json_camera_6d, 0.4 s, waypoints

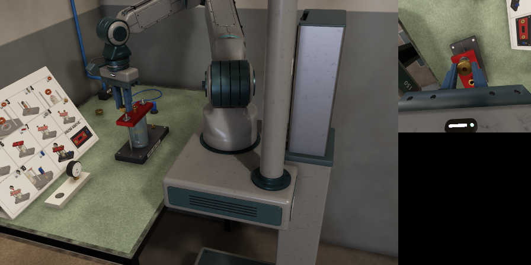R -225 -80 1110, 4 87 49, -83 -25 50, 27. Base. Camera 671, -5 -86 -50
{"arm": {"position": [-0.225, -0.080, 1.110], "rotation": [-0.555, 0.428, -0.713, -0.831, -0.249, 0.498], "gripper": 0.027}, "base": [0.000, 0.000, 0.000]}

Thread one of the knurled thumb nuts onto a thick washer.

{"arm": {"position": [-0.223, -0.070, 1.117], "rotation": [-0.556, 0.428, -0.713, -0.831, -0.249, 0.498], "gripper": 0.022}, "base": [0.000, 0.000, -0.001]}
